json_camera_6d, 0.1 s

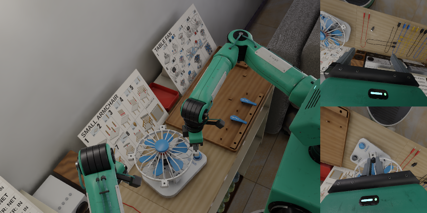R 136 147 1291, 11 64 76, 3 76 -65, 13. L -130 261 969, 11 64 76, -47 71 -52, 110. Base. Camera 1322, -10 -64 -76
{"right": {"position": [0.136, 0.147, 1.291], "rotation": [0.994, -0.091, -0.062, 0.030, 0.762, -0.646], "gripper": 0.013}, "left": {"position": [-0.130, 0.261, 0.969], "rotation": [0.875, 0.306, -0.376, -0.473, 0.708, -0.524], "gripper": 0.110}, "base": [0.000, 0.000, 0.000]}

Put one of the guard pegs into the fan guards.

{"right": {"position": [0.137, 0.146, 1.293], "rotation": [0.994, -0.091, -0.062, 0.030, 0.763, -0.646], "gripper": 0.000}, "left": {"position": [-0.130, 0.261, 0.969], "rotation": [0.875, 0.307, -0.376, -0.473, 0.708, -0.525], "gripper": 0.110}, "base": [0.000, 0.000, 0.000]}
